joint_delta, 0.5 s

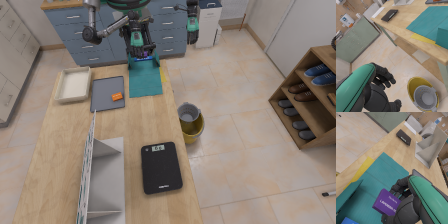R joints 44 25 -55 121 14 -108 70, 438 -53 977, 0 0 -100, 97 -22 0, 44, tips 15 16 124, 21 74 125, 4 74 125, -13 74 122, -28 72 109. L joints 33 84 -37 124 68 -53 23, 441 281 997, 0 0 -100, -94 34 0, 36, tips 15 -21 124, 21 -72 125, 4 -72 125, -13 -73 122, -28 -75 110. Torso joints 317. Base. Camera 1352 -198 1657, -52 18 -83, 35 94 -2

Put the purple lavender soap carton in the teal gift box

R480502484488482529507485t499511499i500494499m500497499r500498500l500500500 Lt500500500m500500500r500500500l500500500 B500500500
